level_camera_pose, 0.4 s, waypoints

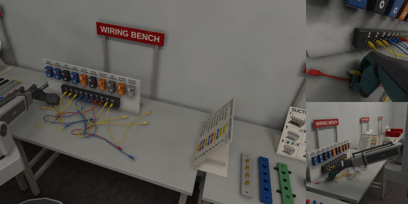R -679 1050 1399, -19 90 40, 91 0 41, 0, tips 18 33 104, 19 58 104, 7 36 86, -8 31 78, -18 32 70. Base. Camera 1047, 4 58 81, 100 -6 0
R330763600481590540591500541000t500500500i500500500m500500500r500500500l500500500 B500500500

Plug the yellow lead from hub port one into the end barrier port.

R330760599482590540591500541000t500505498i501494497m500499496r500499496l502499496
